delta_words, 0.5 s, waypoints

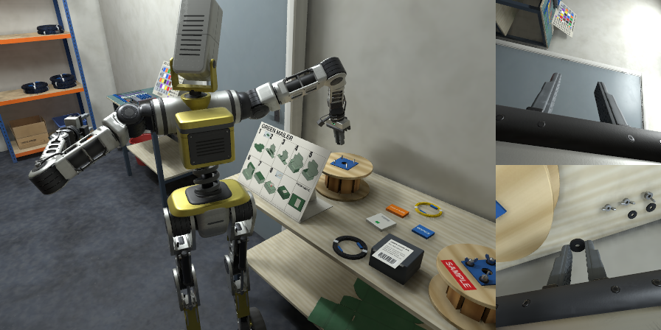R 419 660 1519, 21 97 12, -50 0 87, 20. L -685 491 1387, 7 0 100, 0 -100 0, 50. Base. Camera 1620, -1 46 89, 100 2 0

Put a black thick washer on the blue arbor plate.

R left 10 up 13 near 160 cw 34 close 20 L right 0 B500500500
